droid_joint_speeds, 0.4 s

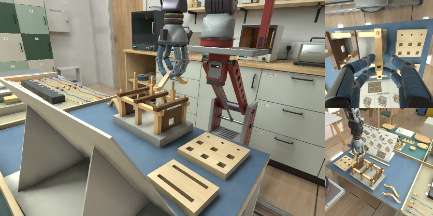R joints -9 35 127 0 18 -79, 595 65 238, -1 0 -100, 4 100 0, 11, tips 18 -14 146, 18 14 146, -18 14 146, -18 -13 146. Torso joints 571. Base. Camera 1093 470 356, -70 -62 -36, -67 74 3

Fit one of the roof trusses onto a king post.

[-0.03, 0.09, -0.02, 0.00, -0.07, 0.03, 1.00, 0.000, 0.000, 0.000, 0.000, 0.000, 0.000, 0.000, 0.000, 0.000, 0.000, 0.000, 0.000, 0.000, 0.000, 0.000, 0.000]
